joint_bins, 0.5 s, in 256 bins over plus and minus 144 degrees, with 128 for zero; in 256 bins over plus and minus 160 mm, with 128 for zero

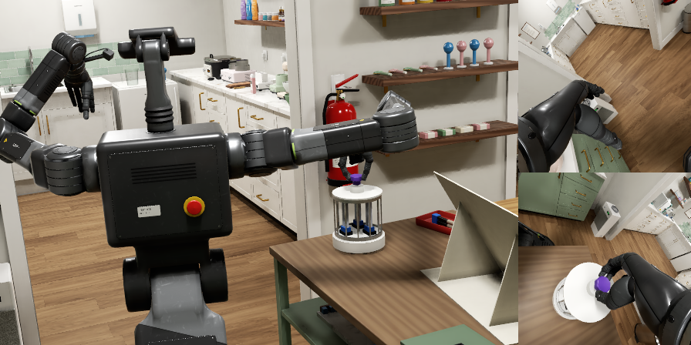R joints 67 110 -67 96 134 -79 -75, 257 -526 1097, 0 1 -100, 52 85 0, 26, tips 15 28 124, 25 68 125, 6 69 125, -10 40 61, -21 40 56. L joints 95 39 -45 100 68 -115 46, 467 218 1311, 0 0 -100, -100 0 0, 96, tips 15 12 123, 21 -106 124, 4 -106 125, -13 -107 122, -28 -104 102. Torso joints 364. Base. Camera -1632 -53 1625, 96 -10 -25, -12 -99 -7

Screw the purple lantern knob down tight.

114 143 131 147 113 163 179 29 128 127 129 128 128 128 128 129 128 128 128 126 128 129 126 128 128 128 128 128 128 128 255 128 128 128 128 128 128 128 128 128 128 128 128 128 128 128 128 128 128 128
